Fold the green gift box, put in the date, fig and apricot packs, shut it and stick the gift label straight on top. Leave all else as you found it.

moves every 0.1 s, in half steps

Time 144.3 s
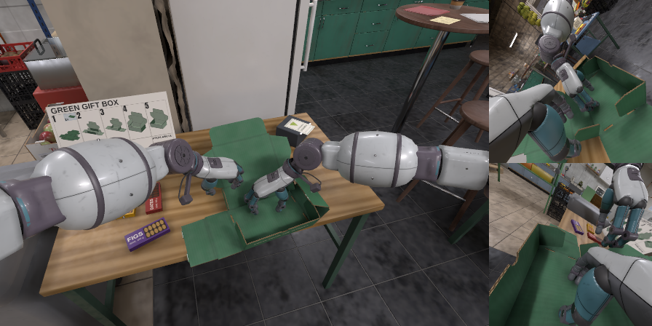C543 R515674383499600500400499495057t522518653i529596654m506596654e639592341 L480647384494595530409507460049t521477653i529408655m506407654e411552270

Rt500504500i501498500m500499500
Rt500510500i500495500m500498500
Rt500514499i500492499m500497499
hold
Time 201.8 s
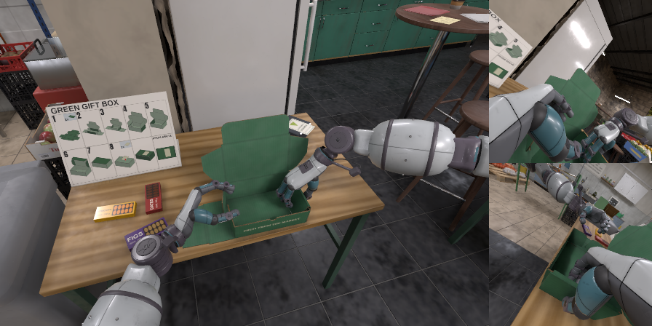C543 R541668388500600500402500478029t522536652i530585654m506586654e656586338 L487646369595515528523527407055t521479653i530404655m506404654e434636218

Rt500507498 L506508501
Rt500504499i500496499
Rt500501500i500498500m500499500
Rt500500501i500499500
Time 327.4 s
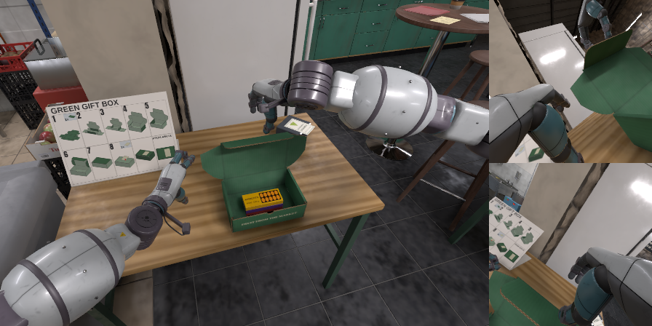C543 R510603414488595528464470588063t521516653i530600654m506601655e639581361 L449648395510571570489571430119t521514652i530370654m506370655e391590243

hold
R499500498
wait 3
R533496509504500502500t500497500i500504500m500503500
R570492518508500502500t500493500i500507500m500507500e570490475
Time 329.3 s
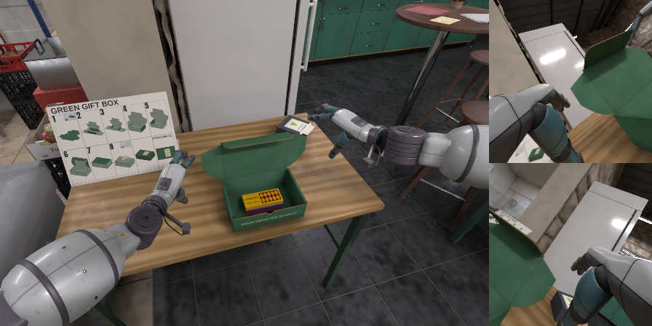C543 R563628422464577553457436564119t522486652i530629654m506630655e693584320 L449648395510571570489571430119t521514652i530370654m506370655e391590243

R522596500510492508500e497574456
R511588505510496508500e484580462
R499584506509498506500e473592463
R493554504e475572471
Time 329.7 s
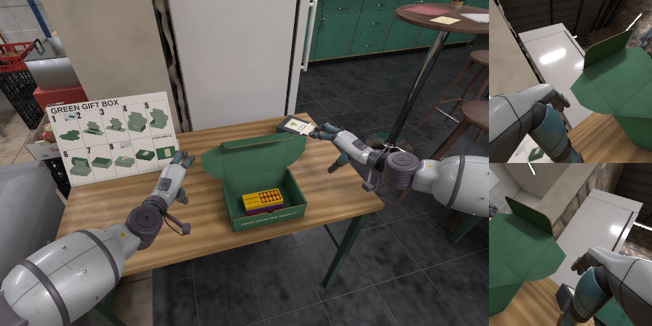C543 R566646422458571556458430557119t522486652i530629654m506630655e690600312 L449648395510571570489571430119t521514652i530370654m506370655e391590243

Re487534485
hold
hold
hold
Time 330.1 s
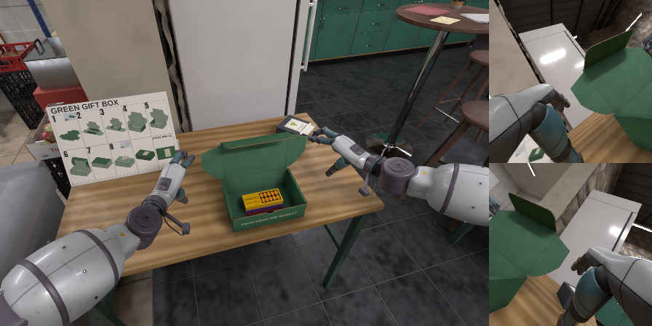C543 R565649423458571557458429557119t522486652i530629654m506630655e689604310 L449648395510571570489571430119t521514652i530370654m506370655e391590243

R500500500
R494500499 L508500502
R479500495500502500500 L522500504
R471498486 L532500500500498500500
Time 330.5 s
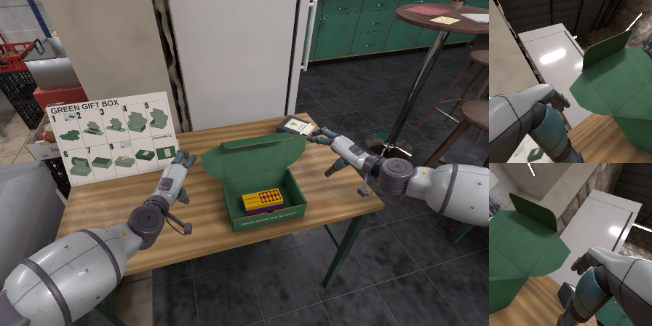C543 R564648422458571557458429557119t522486652i530629654m506630655e688605311 L451648395510571570490571430119t521514652i530370654m506370655e392591244

R480498477499502498500 L529498490
R491496472499500498500 L523498477497500499500
R494494466497500499500 L520498469
R495498460497500499500 L521498467498500501500
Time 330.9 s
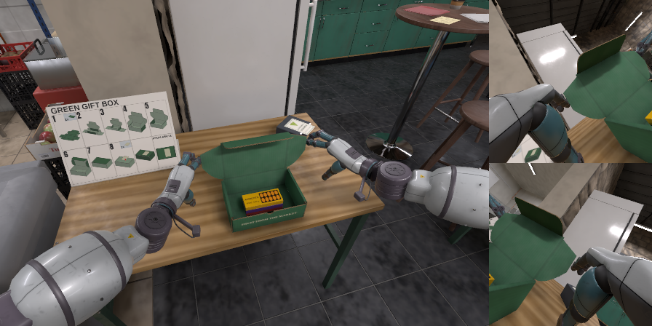C543 R561648417459572557458430558119t522486652i530629654m506630655e689604311 L456648391510572569490570429119t521514652i530370654m506370655e391590243

R495500457 L523502465e494490487
R493502454496500501500 L527502462496500498500
R485502450491502501500i503501500 L536502461491498494500
R477502445484502501500e507482510 L545504460487498492500
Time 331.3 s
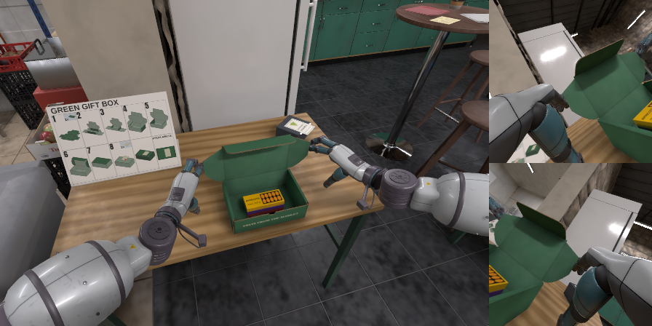C543 R560648408460573555460432561119t522486652i526629653m506630655e691602308 L461648384510573567493568427119t521514652i527370653m506370655e390588240

R468504442481502501500e502482518 L553504464484498491500i504500500
R465506449478504500500i505500500e496486522 L555506470482496491500i504500500
R463506453477504501500e491492523 L556502476481496489500
R462504458474504501500i503500500 L555502482478496488500i503497499
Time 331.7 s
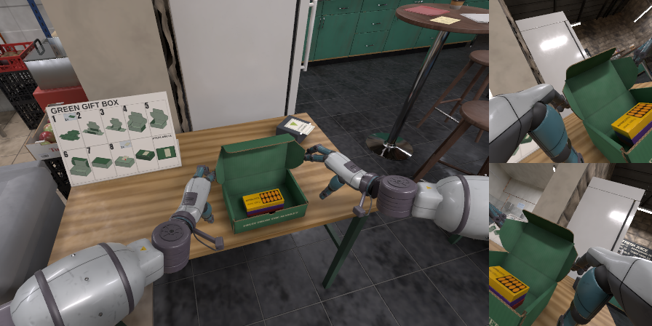C543 R554648397460579546464440572119t522486652i530627654m506630655e691600311 L472649376515579559501560420119t521514652i530373655m506370655e390587242

R461502464474502501500 L553498489477496487500i502496499
R464498476478502500500i502504499 L542494494481498489500i502495499
R479500487i501504499 L524496496488500493500i501496499
Ri501504499 Li501497499
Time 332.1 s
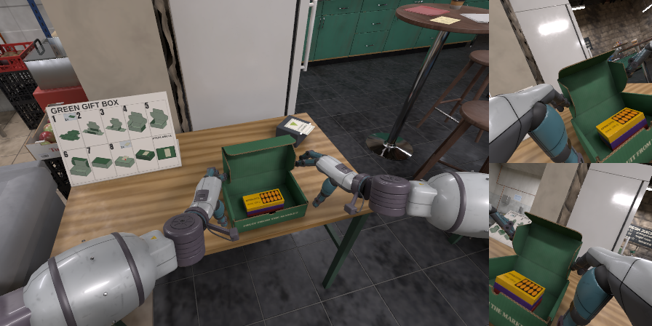C543 R547649391460585535467451580119t522486652i531630654m506630655e688601315 L480649374520585549508549413119t521514652i531369653m506370655e390586247

Li501499500
R500498500498498501500
Ri500501500 Li501501501
R500500500
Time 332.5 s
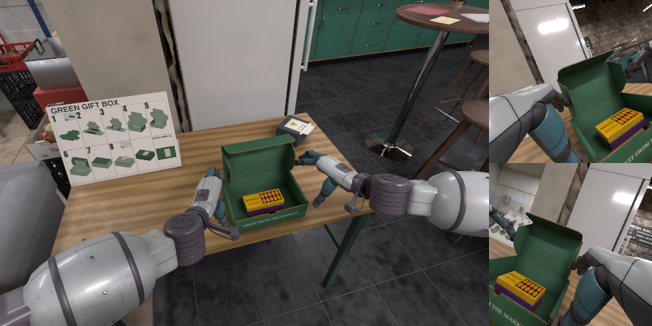C543 R547649391459585534466451581119t522486652i531632653m506630655e688600315 L480649374520585549508548413119t521514652i530368653m506370655e390586248

Ri500499500 Li501502501
Li501502501
hold
hold
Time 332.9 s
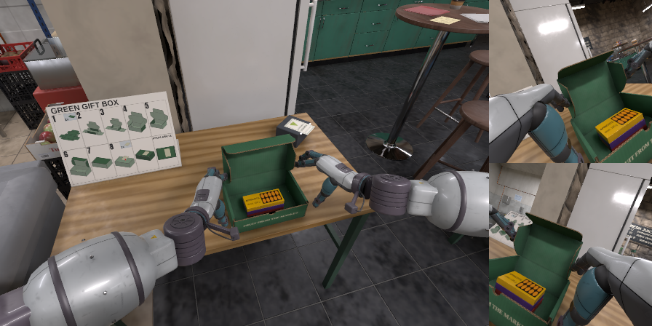C543 R547649391459585534466451581119t522486652i530626655m506630655e688600315 L480649374520585549507549413119t521514652i530370654m506370655e390586248

hold
Ri500505498 Li501501500
Ri500506498
hold
Ri501506498 Li501496499
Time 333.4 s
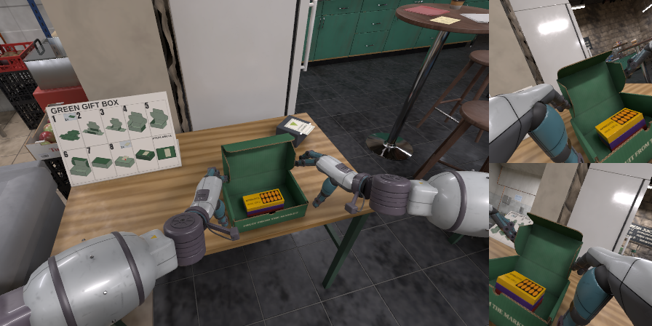C543 R548649390459585534466451581119t522486652i529631653m506630655e688600315 L480649374520585549507549413119t521514652i530376655m506370655e390586248

Li501494498
Li501494498
Ri501500500 Li501495498
Ri501499500
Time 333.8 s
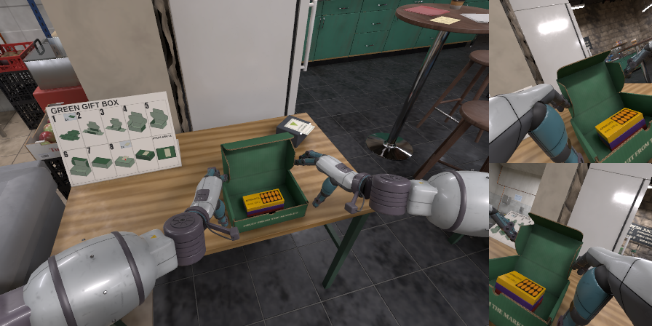C543 R548649391459585534466451581119t522486652i530633652m506630655e688600315 L480649374520585549507548413119t521514652i530373654m506370655e390586248

Li502495498
Ri501498501 Li502494498
hold
Ri501497501 Li501493497
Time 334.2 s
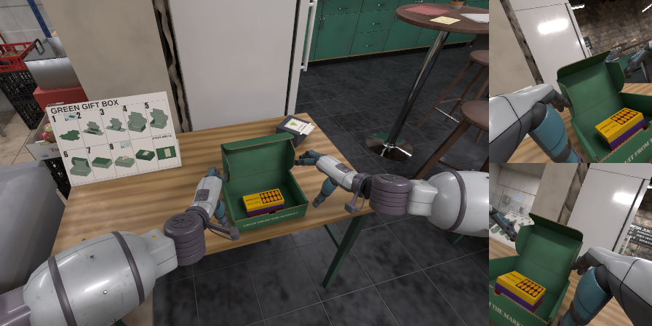C543 R547649391459585534466451581119t522486652i530632653m506630655e688600315 L480649374520585549507548413119t521514652i530370653m506370655e390586248

R500500500t500505501i501497501 Lt500495502i501498499m500501500
R515496514499496498500t500509502i500495502m500496500 L483496504498502501500t500491502i500504501m500504500e493480497
R534488535497492495500t500511501i500492501m500493499 L457490507496504501500t500488501i500508501m500508500e485462488
R547480552494488494500t499511500i500490501m500490500 L434480513493506500500t500488500i500508500m500510500e479444483
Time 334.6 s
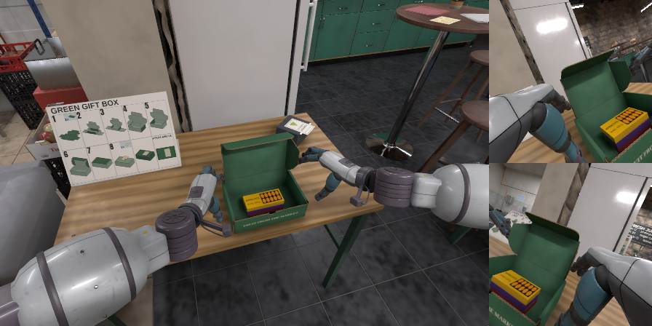C543 R552647395460586532463453580106t522497654i529623655m506624654e690596316 L475647375520586547506547412106t521505653i530380656m506376655e389582247

R554480558491484494500t500511500i500490500m500490500 L428480515488508501500i500505499m500510500
R541476557487484495500t500510500i500491500m500490500 L440474526483510500500i500503498m500510500
R521478553478486493500t500510500i500490500m500490500 L464478532476510497500i500505499m500510500e493438529
R501482548474488491500t500511500i500490500m500489500e483448550 L481480540472510495500t500500498i500507500m500511500e499440549
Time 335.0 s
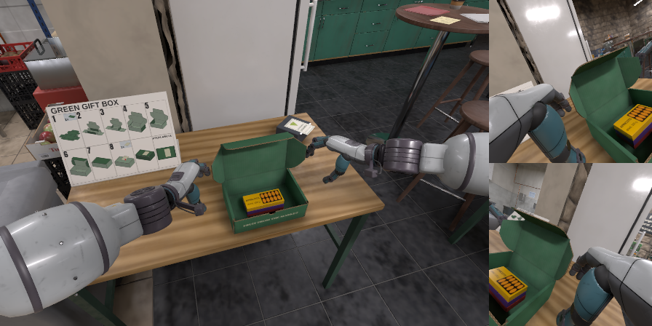C543 R558643405461590518452464580080t522510653i529610655m506611654e693581322 L465643380524591534500535406089t521497653i530387655m506389655e386570248

R491480544473490492500t500511500i500490500m500489500e473466550 L491484540471512493500t500496500i500509500m500511500e504438560
R485486534470490491500t500503500i500490500m500489500e467474551 L495486539471512493500t500492500i500510500m500511500e507432568
R485478534472490490500t500502500i500496500m500495500e464468553 L499482537471510493500t500490500i500510500m500505500e513424573
R484482530472488490500t500501500i500495500m500495500 L499484534471508496500t500490500i500504500m500505500
